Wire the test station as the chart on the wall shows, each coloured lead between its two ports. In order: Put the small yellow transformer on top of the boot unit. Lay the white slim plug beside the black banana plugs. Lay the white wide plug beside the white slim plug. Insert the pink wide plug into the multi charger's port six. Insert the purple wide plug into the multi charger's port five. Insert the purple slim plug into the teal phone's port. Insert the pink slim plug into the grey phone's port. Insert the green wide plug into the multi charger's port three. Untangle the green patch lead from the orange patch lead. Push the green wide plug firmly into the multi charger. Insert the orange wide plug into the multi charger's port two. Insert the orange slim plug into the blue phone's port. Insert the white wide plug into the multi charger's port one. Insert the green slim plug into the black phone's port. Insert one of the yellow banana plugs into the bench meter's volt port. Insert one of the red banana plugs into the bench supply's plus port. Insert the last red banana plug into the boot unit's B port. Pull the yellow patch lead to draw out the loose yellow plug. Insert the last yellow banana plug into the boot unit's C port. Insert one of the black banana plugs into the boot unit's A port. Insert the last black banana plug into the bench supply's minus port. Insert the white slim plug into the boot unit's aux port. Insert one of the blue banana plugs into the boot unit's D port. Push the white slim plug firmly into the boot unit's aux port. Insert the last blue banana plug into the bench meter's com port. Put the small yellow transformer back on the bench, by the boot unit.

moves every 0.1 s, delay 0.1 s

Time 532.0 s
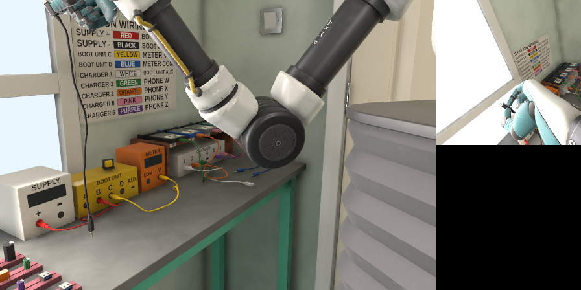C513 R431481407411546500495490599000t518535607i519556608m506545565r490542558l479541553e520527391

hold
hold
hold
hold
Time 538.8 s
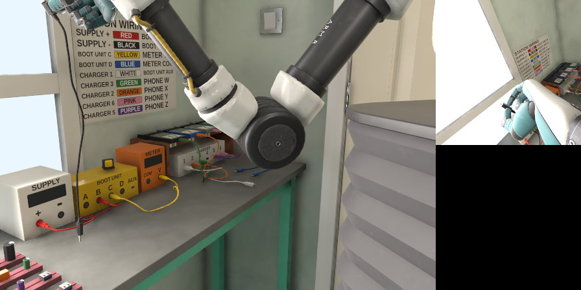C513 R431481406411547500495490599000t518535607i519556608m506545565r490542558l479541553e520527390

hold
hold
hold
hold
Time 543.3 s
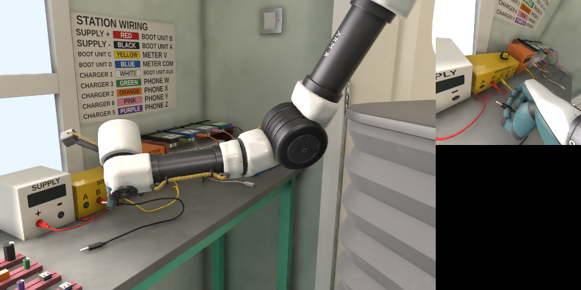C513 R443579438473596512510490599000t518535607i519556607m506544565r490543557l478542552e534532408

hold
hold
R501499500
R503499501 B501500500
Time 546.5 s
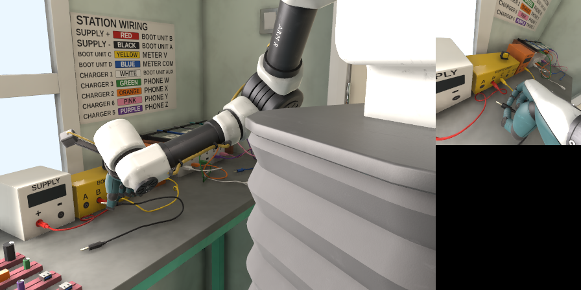C513 R443579438473595513510490599000t518535607i519556608m506544565r490542558l478541553e527517432

R503499500
hold
hold
hold
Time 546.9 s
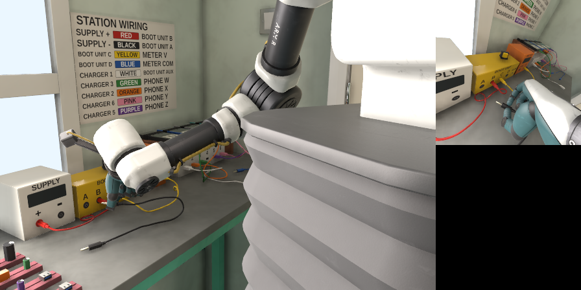C513 R443579438473596513510490599000t518535607i519556608m506544565r490542558l478541553e527516433

hold
hold
hold
hold
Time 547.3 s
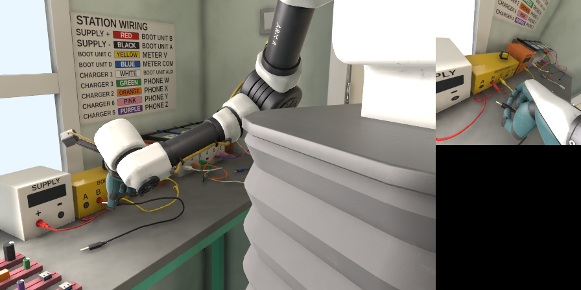C513 R443579438473596513510490599000t518535607i519556608m506544565r490542558l478541553e527516433

R496499501500503500500
R491500503500506500500
R487501505500512500500
R485503506501517500500
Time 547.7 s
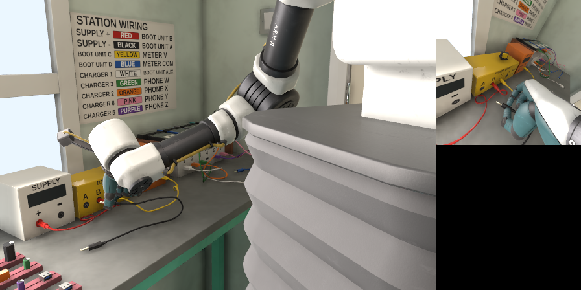C513 R441579439474595514515490598000t518535607i519556608m506544565r490542558l478541553e525517431

R483504506501521501500
R482504506501521501500
R483506507501519501500
R484508507501516500500
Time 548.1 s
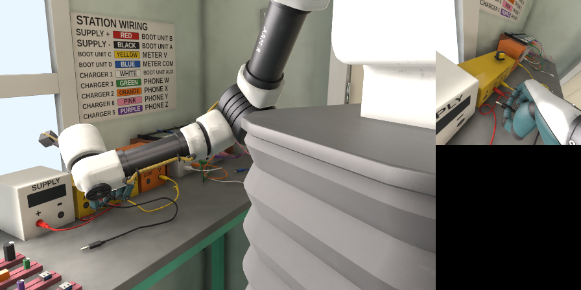C513 R434581442478595521541490591000t518535607i519556608m506544565r490542558l478541553e515524422

R489508505501510500500
R493506502500504500500t500505497i500496498m500500499r500501499
R498503501l500501499
hold
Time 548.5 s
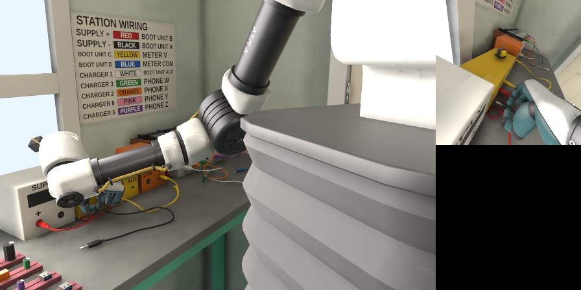C513 R430585444481595524552489585000t518535607i519557608m506544564r490542558l478541553e506527414

Rl501500500
hold
R500499499
hold
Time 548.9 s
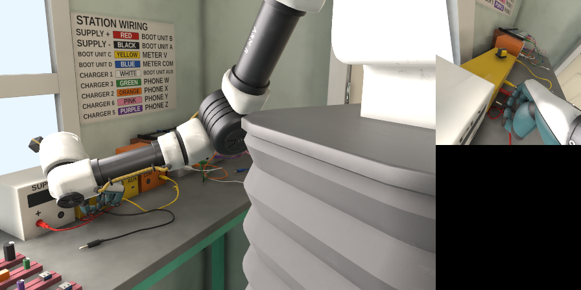C513 R430585444480595524551489585000t518536606i519557608m506544564r490543557l478541552e506527413

hold
R500497499501499501500
R499497500502497502500
R499497500502496503500
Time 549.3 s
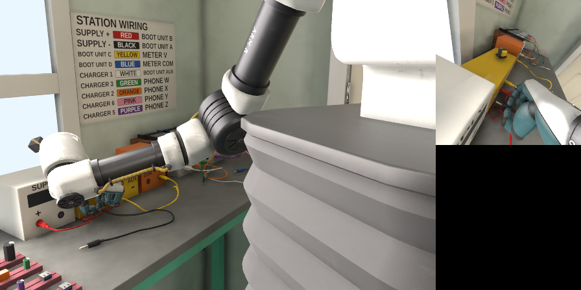C513 R430585444479595524551489585000t518536606i519557608m506544564r490543557l479541552e506527413

R499497499502496503500
R499497499501498502500t501504498m500500501
hold
hold
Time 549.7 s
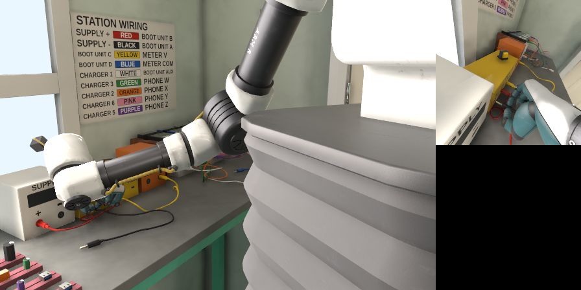C513 R429584444475594525547489587000t518535606i519557608m506544564r490543557l479541552e508527414

hold
hold
R500499499
hold
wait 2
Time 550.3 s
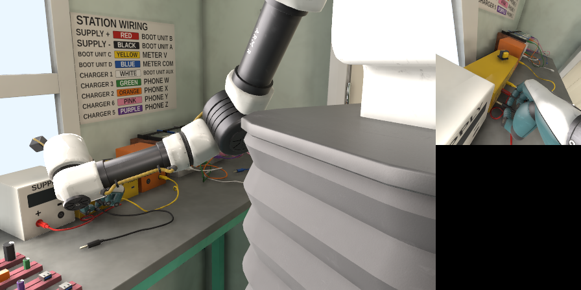C513 R429585444475594525548489587000t518535606i519557608m506544565r490543557l479541552e508527414

R500499500501498501500
R500499500501496501500
R499499501501496501500
R497499502
